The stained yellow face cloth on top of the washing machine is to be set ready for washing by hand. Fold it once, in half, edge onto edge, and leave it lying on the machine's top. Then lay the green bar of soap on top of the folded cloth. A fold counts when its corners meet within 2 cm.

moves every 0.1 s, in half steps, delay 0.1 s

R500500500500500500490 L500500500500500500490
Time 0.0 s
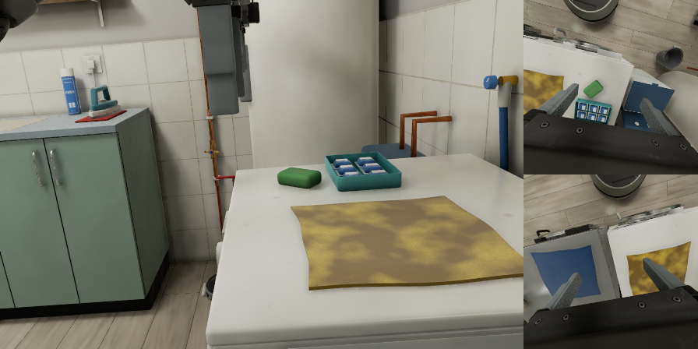C517 R493511342500600500500500600110e448430301 L489510468500600500500500600110e437427499

R506504503498494498500 L507504491502506498500
R515510508496484497500 L518510480503516496500
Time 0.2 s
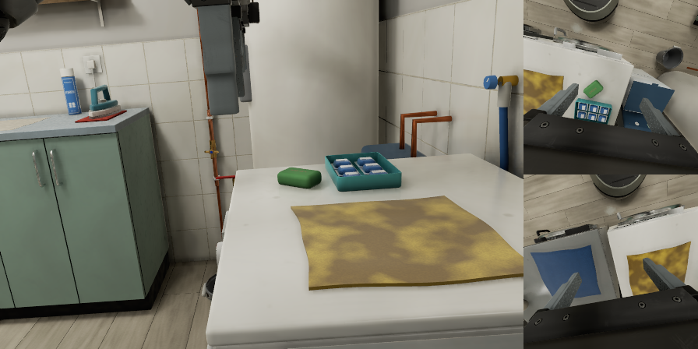C517 R493511342500600500500500600110e448430301 L489510468500600500500500600110e437427499

R530518514493470493500 L533520462507530493500
R545528521491456491500 L548528446511544491500
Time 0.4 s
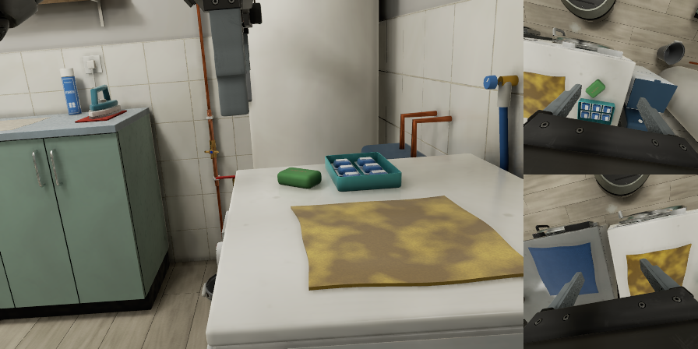C517 R495512343502600498493502600100e449430302 L491511465502600501507499600100e438427498

R556534525488448487500 L558534432513552488500
R560536529486444488500 L563536426512556486500
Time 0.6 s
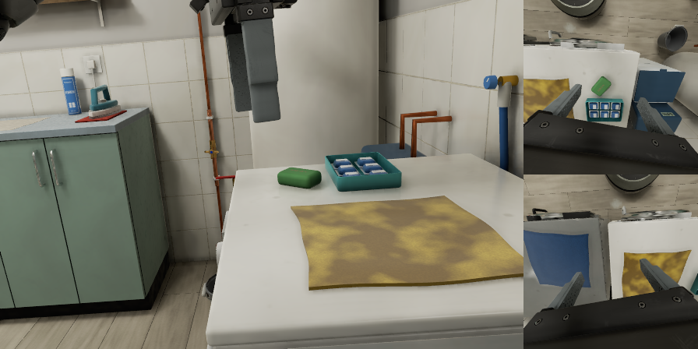C517 R499515346505600495477506597100e451431306 L496514459506600505523494597100e442428492

R560536529486442486500 L563538426512558486500e541528428
R561534533486442486500 L563538426512558486500e540534430
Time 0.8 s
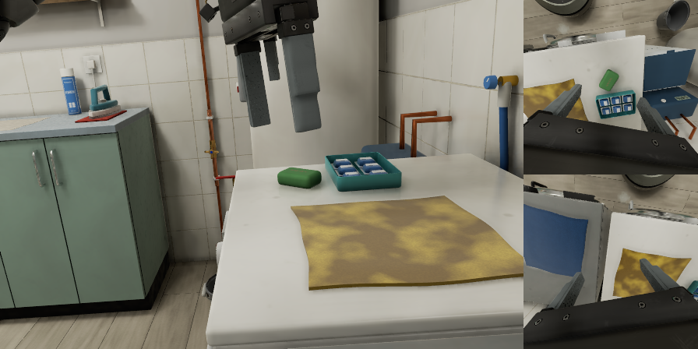C517 R505519348510599492460511591100e453433312 L503518452511599508540489591100e446429484

R559534533488442485500 L563536426512558486500e538544437
R559534533488442485500e517530538 L565536423512558484500
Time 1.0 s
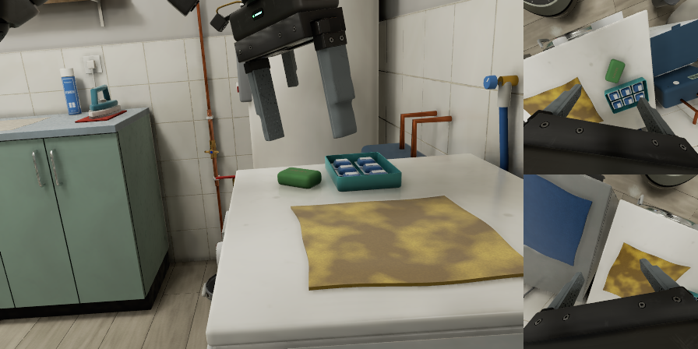C517 R511522351517598491443517581100e454435318 L509521445516598509557483581100e450433477

R560536531486442486500e518542528 L565536421514558484500
R560536531486442486500e519546526 L565536421514558484500e526544434
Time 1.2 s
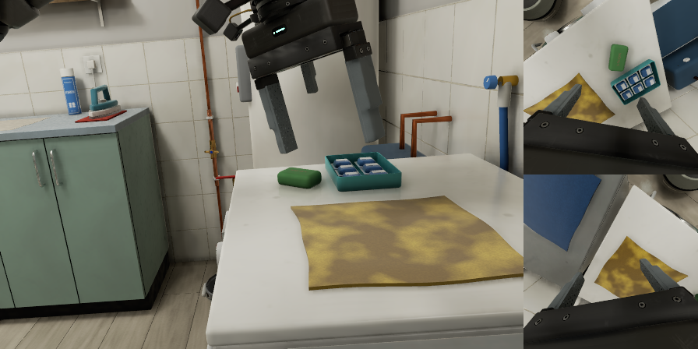C517 R517526355523597491430523567100e456437322 L515525438523597509570477567100e454437471

R561536533488442485500e517546522 L565536421512558484500
R561534533488442485500e514544518 L563538424512558486500
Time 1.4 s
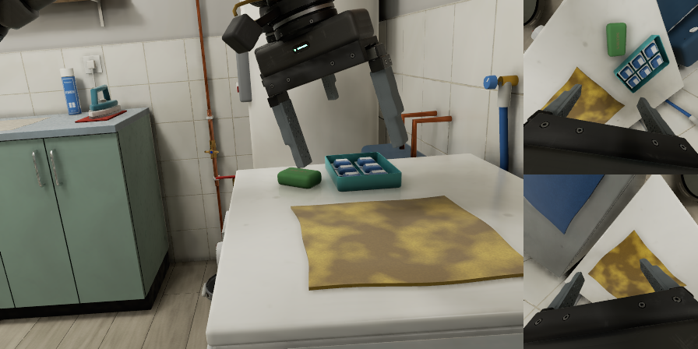C517 R523529358529595491419529551100e458442325 L521529430529595509581471551100e456440463

R557536533488442485500 L561536426512558486500
R552536530486442484500 L559536426512558484500e515550444
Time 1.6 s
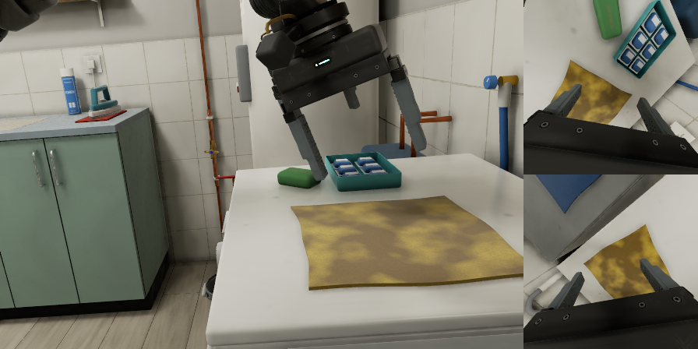C517 R528533361535594494412535533100e459446327 L528532422535594506588465533100e458445457

R547542524488450485500e511546511 L556542436510550487500e517564456
R545548523493464489500e514558514 L550552449509538489500e515574460
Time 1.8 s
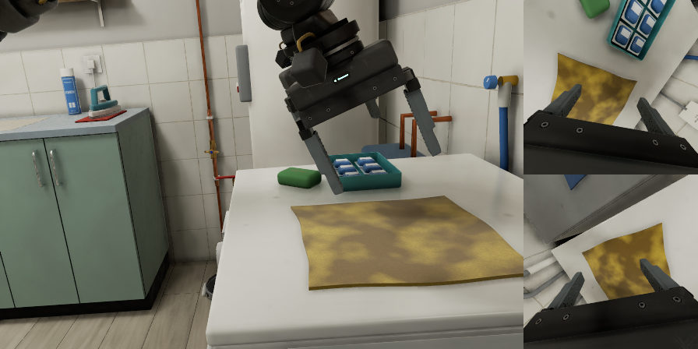C517 R534536364540591497410540514100e460450329 L533536415540592503591460514100e460449451

R538554517495478495500e512562519 L540554467505524493500
R529550508e508556515 L528550482
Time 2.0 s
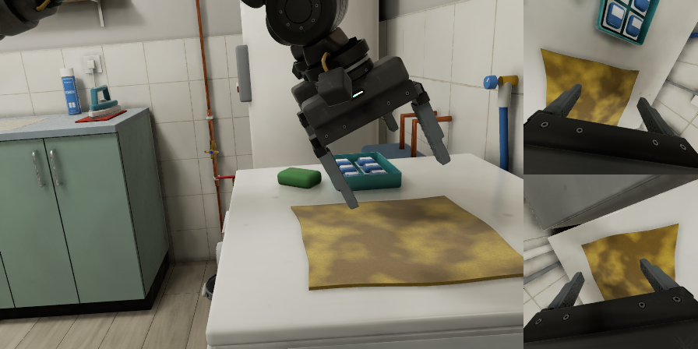C517 R538541366543590499410543503100e462455331 L538541411543590501590457502100e461457446

R515534504e505540509 L515534494
Re502520500 L506516499500500498500
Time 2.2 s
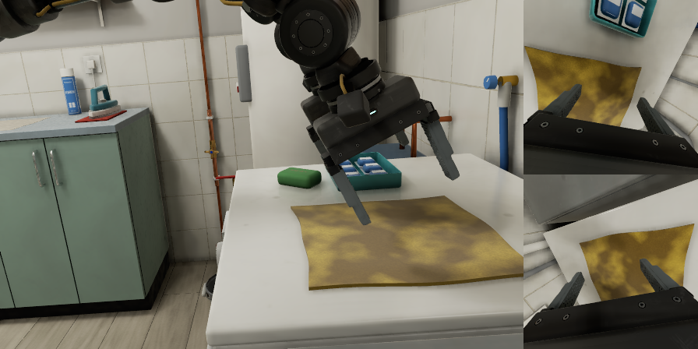C517 R540546367543590499410543500100e462461333 L541546409543590500590457500100e462462443

hold
hold
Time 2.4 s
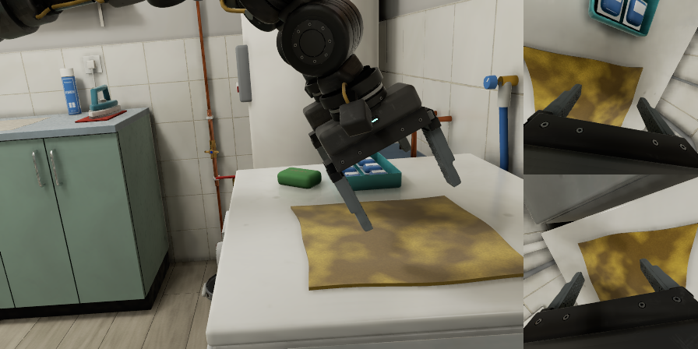C517 R541547367544590500410544500100e463464333 L541547409543590500590457500100e462464442

hold
R501524504 L496524502
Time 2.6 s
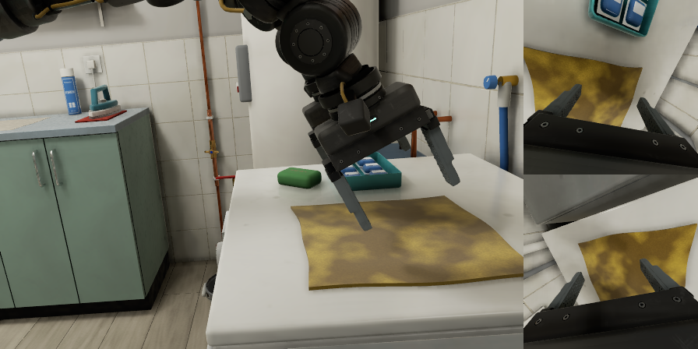C517 R540547367544590500410544500100e463464333 L541547409544590500590456500100e462464442

R497548506 L493548507e506538515
R495558509500498500500 L491558509
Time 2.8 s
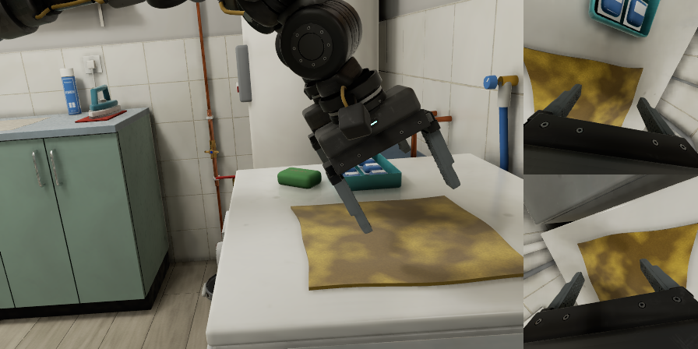C517 R540550367544590500410544500100e463464333 L540550409544590500590456500100e462465442

R497546506 L495546509
R497526504 L496526502
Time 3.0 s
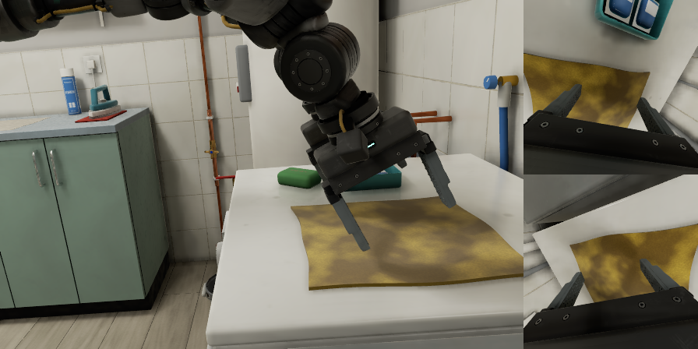C517 R540555368544590500410544500100e463468334 L540555411544590500590456500100e463470444

hold
hold
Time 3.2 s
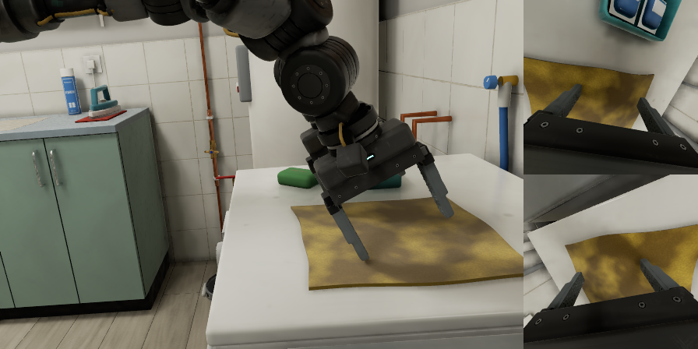C517 R540558368544590500410544499100e463471334 L540558411544590500590456500100e463472445

hold
hold
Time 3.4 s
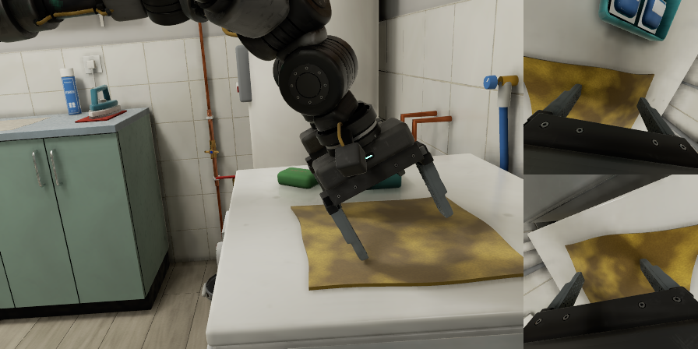C517 R540557368544590500410544499100e463471334 L539557411544590500590456500100e463472445

R500502500
L500502500
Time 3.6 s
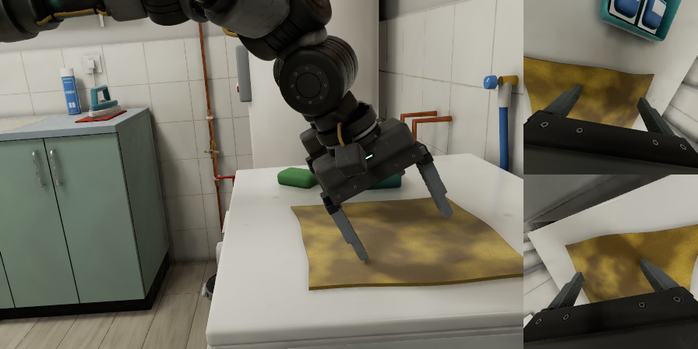C517 R540557368544590500410544499100e463471334 L539558411544590500590456500100e463472445

R500504498 L498502500
R500504500 L498504500
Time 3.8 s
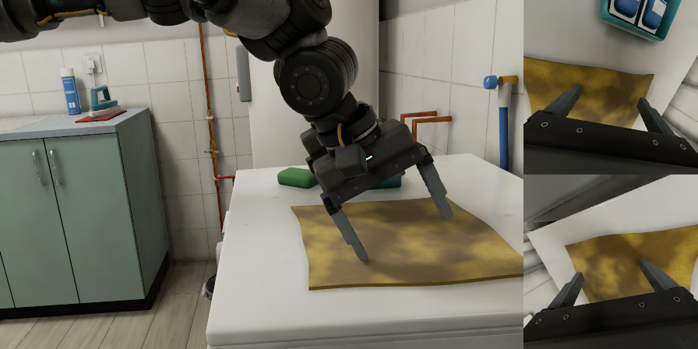C517 R540558368544590500410544499100e463471334 L540558411544590500590456500100e463472445

R500506500 L500504500
hold
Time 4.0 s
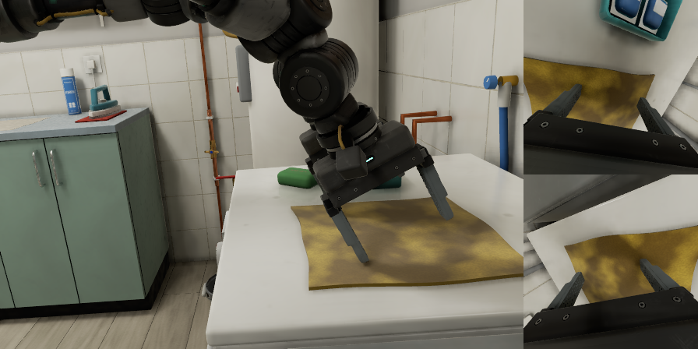C517 R540558368544590500410544500100e463471334 L539558411544590500590456500100e463472445

R500504500
R500504500 L500500500
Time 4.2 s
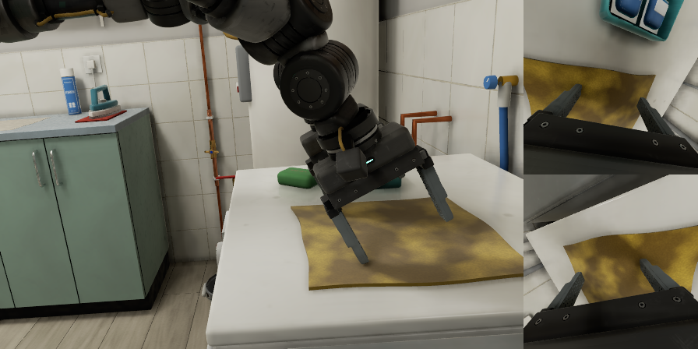C517 R540559368544590500410544499100e463472335 L539559411544590500590456500100e463472445

R496506501 L496502501
R490504501500500502500 L490504501500498502500
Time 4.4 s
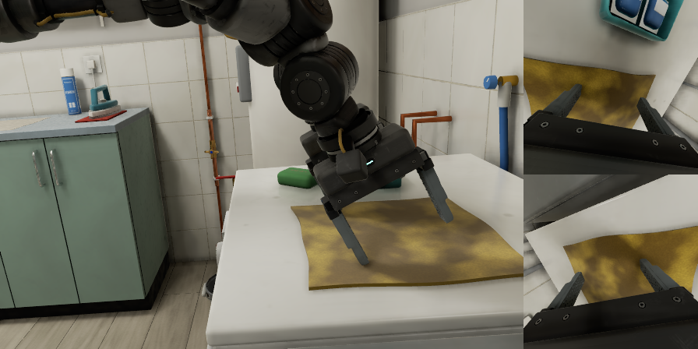C517 R540559368544590500410544499100e463472335 L539559411544590500590456500100e463472445

R480506501501500508500 L480506501499498508500
R470508500502500514500 L472506500500500514500
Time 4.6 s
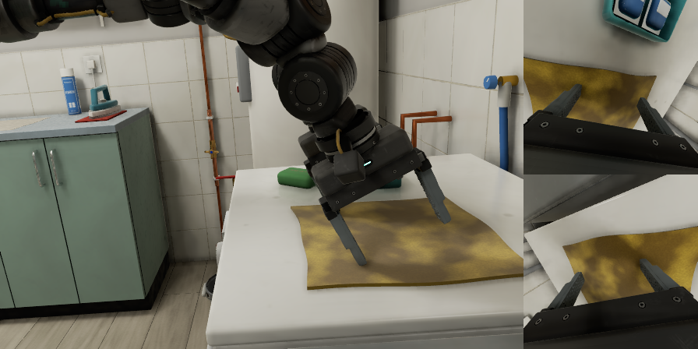C517 R539559368543590500410543500100e463472334 L538559411543590500590457500100e463472445

R462510499501500520500 L462510501501500520500
R456512500499500526500 L458514499499500526500
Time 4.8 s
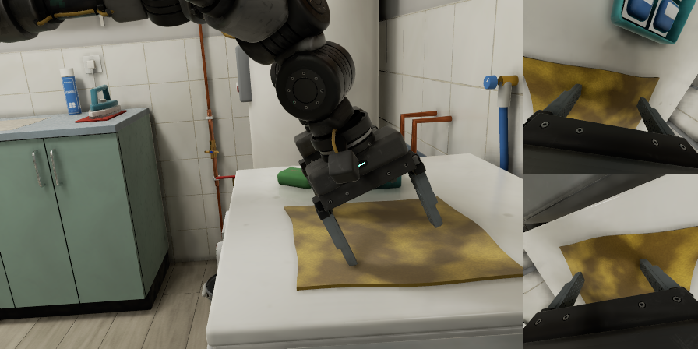C517 R536560368538592501408538500100e463472334 L535560411538592500592462500100e463472445

R454512500500500532500 L454520500500500532500
R452512500501500536500 L452522500500500534500
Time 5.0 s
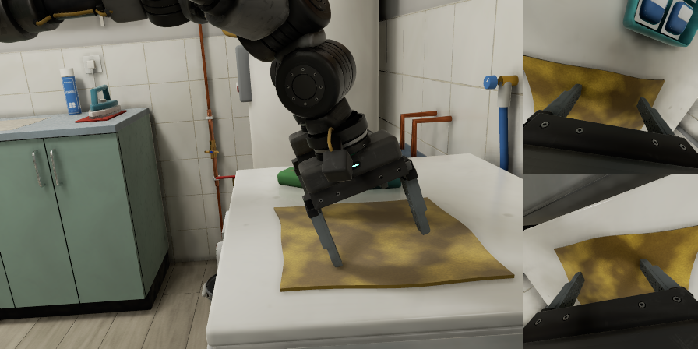C517 R531561368529596500404529500100e463472335 L531561411529596500596471501100e463472444

R454512500500500534500 L452516500500500534500
R458510499500500532500 L456510500500500532500
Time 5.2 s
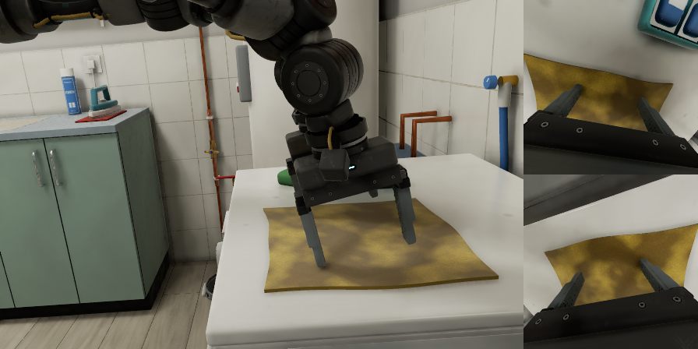C517 R527562368517598501402517500100e463473338 L526563411518598500598482500100e462474441

R466512500499500526500 L466506500499500526500
R476510501498500518500 L476504499501500520500
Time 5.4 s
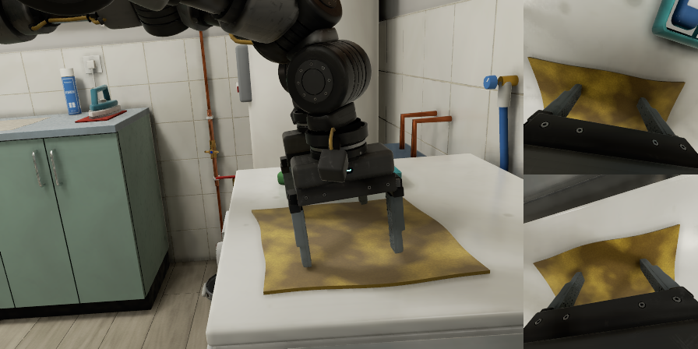C517 R523564368507600501400507500100e462475342 L522564411507600500600493500100e461476436

R484508500500500512500 L486504500502500512500
hold
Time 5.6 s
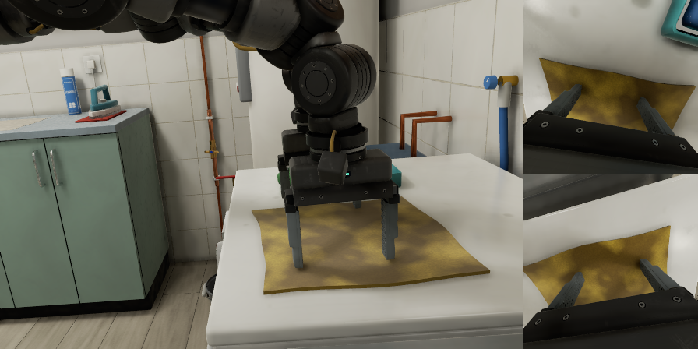C517 R521565368502600500400502500100e462477346 L520565411501600500600499500100e460479432

L498500500
R500500500
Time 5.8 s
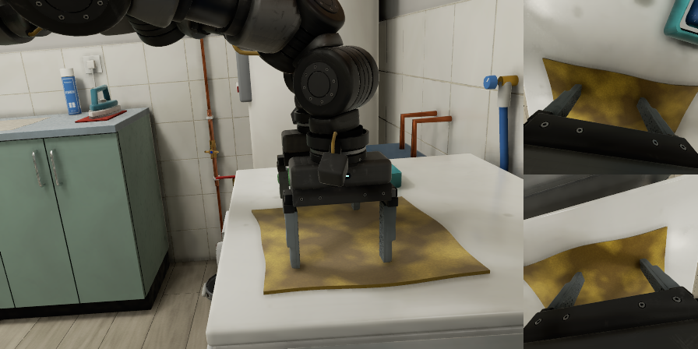C517 R520565368500600501400500499100e461478348 L520565410500600500600500500100e460480429

hold
hold
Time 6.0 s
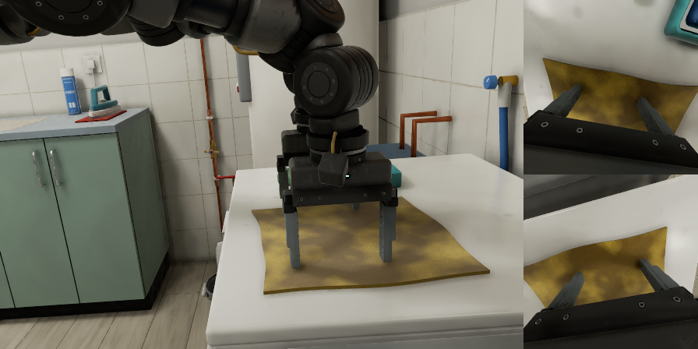C517 R520565368500600501400500499100e461478348 L520565411500600500600500500100e460480429

R500502500 L500502500
R498504500 L498504500
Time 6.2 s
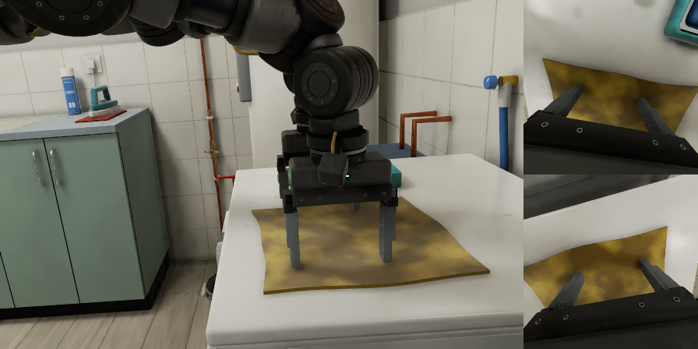C517 R520565368500600500400500499100e461479348 L520565411500600500600500500100e460480429

R484504500 L490506501
R468502500 L480502501
